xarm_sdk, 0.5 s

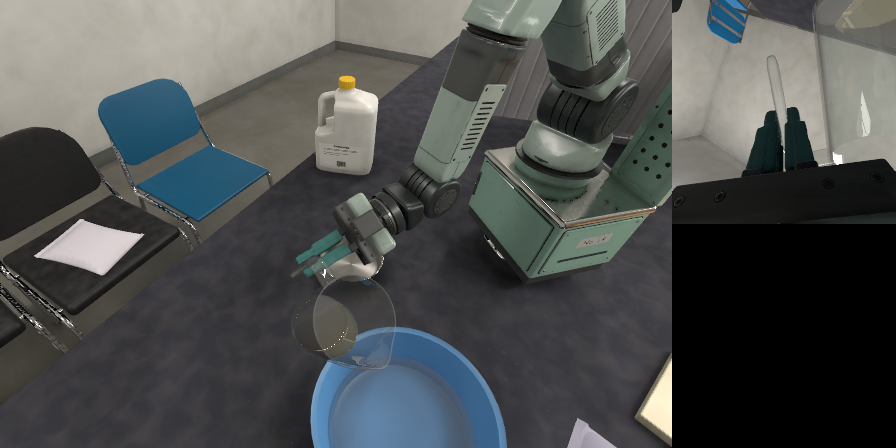R 558 139 269, 93 28 -25, -37 76 -53, 9. Camera 593 459 651, -17 -71 -69, -97 23 0
arm.set_servo_cartesian([557.6, 138.5, 269.0, -114.9, 53.9, -93.8])
arm.set_gripper_position(86)

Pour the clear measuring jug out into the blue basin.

arm.set_servo_cartesian([535.3, 159.4, 277.5, -105.9, 43.2, -86.1])
arm.set_gripper_position(0)
